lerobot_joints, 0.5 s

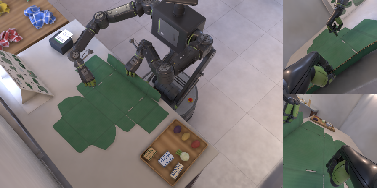R joints 73 35 -80 53 132 -67 -72, 579 -162 830, -8 29 -95, 23 94 26, 0, tips 21 44 80, 17 47 124, 6 44 74, -10 40 66, -22 39 59. L joints 95 3 -107 120 49 -94 121, 369 -57 854, 8 0 -100, -100 1 -8, 0, tips 16 -34 123, 21 -46 124, 6 -46 124, -12 -46 121, -27 -49 110. Torso joints 350. Base. Camera 1107 772 2506, -36 -35 -87, -71 70 1
{"right_j1.pos": 73.3, "right_j2.pos": 35.0, "right_j3.pos": -80.0, "right_j4.pos": 52.9, "right_j5.pos": 131.8, "right_j6.pos": -67.1, "right_j7.pos": -72.5, "right_grip.pos": 0, "right_thumb_x.pos": 21.0, "right_thumb_y.pos": 44.1, "right_thumb_z.pos": 80.2, "right_index_x.pos": 17.3, "right_index_y.pos": 47.0, "right_index_z.pos": 124.3, "right_middle_x.pos": 6.1, "right_middle_y.pos": 43.7, "right_middle_z.pos": 74.4, "right_ring_x.pos": -10.0, "right_ring_y.pos": 39.7, "right_ring_z.pos": 66.4, "right_little_x.pos": -22.1, "right_little_y.pos": 39.1, "right_little_z.pos": 59.3, "left_j1.pos": 94.9, "left_j2.pos": 3.1, "left_j3.pos": -107.3, "left_j4.pos": 120.3, "left_j5.pos": 49.3, "left_j6.pos": -93.8, "left_j7.pos": 121.3, "left_grip.pos": 0, "left_thumb_x.pos": 16.1, "left_thumb_y.pos": -33.7, "left_thumb_z.pos": 123.2, "left_index_x.pos": 20.7, "left_index_y.pos": -46.2, "left_index_z.pos": 124.2, "left_middle_x.pos": 5.7, "left_middle_y.pos": -46.2, "left_middle_z.pos": 123.9, "left_ring_x.pos": -11.8, "left_ring_y.pos": -45.7, "left_ring_z.pos": 121.0, "left_little_x.pos": -27.3, "left_little_y.pos": -48.8, "left_little_z.pos": 109.7, "t1.pos": 350.1, "forward.pos": 0.0, "left.pos": 0.0, "turn_left.pos": 0.0}

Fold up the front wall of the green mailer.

{"right_j1.pos": 73.1, "right_j2.pos": 34.9, "right_j3.pos": -80.0, "right_j4.pos": 52.6, "right_j5.pos": 131.8, "right_j6.pos": -67.0, "right_j7.pos": -72.8, "right_grip.pos": 0, "right_thumb_x.pos": 20.5, "right_thumb_y.pos": 43.7, "right_thumb_z.pos": 80.3, "right_index_x.pos": 17.5, "right_index_y.pos": 48.4, "right_index_z.pos": 124.4, "right_middle_x.pos": 5.9, "right_middle_y.pos": 43.2, "right_middle_z.pos": 74.6, "right_ring_x.pos": -10.0, "right_ring_y.pos": 39.7, "right_ring_z.pos": 66.3, "right_little_x.pos": -22.1, "right_little_y.pos": 39.1, "right_little_z.pos": 59.2, "left_j1.pos": 94.4, "left_j2.pos": 2.3, "left_j3.pos": -107.3, "left_j4.pos": 123.1, "left_j5.pos": 49.2, "left_j6.pos": -95.2, "left_j7.pos": 123.5, "left_grip.pos": 0, "left_thumb_x.pos": 18.3, "left_thumb_y.pos": -62.3, "left_thumb_z.pos": 109.8, "left_index_x.pos": 18.4, "left_index_y.pos": -26.8, "left_index_z.pos": 113.4, "left_middle_x.pos": 4.8, "left_middle_y.pos": -38.1, "left_middle_z.pos": 119.9, "left_ring_x.pos": -11.7, "left_ring_y.pos": -44.5, "left_ring_z.pos": 121.0, "left_little_x.pos": -27.2, "left_little_y.pos": -48.8, "left_little_z.pos": 109.7, "t1.pos": 352.3, "forward.pos": 0.2, "left.pos": 0.0, "turn_left.pos": 0.0}
